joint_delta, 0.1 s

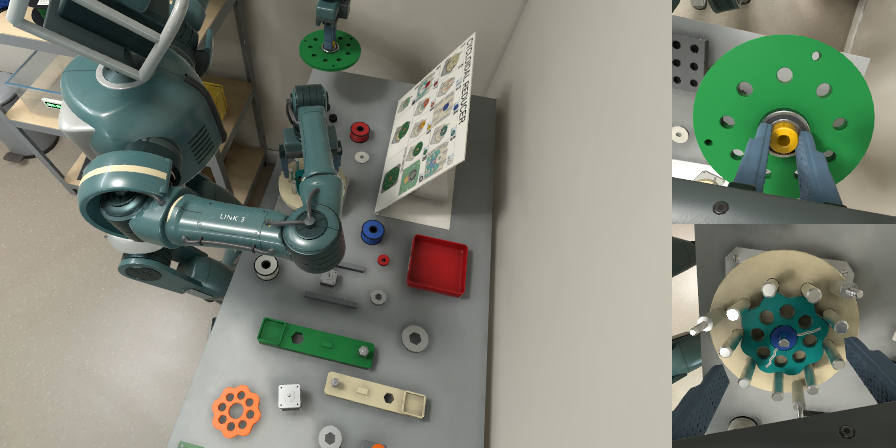R joints 99 23 -92 116 -82 88 0, 345 -30 126, -1 0 -100, 100 4 -1, 105. L joints 125 66 -111 106 106 -96 20, 416 332 205, 0 0 -100, 33 94 -1, 23. Torso joints 374. Base. Camera 330 -622 883, 7 50 -86, 100 -8 3

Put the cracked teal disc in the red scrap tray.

R480500482504471484504500 L501500501500501499500491 B500500500
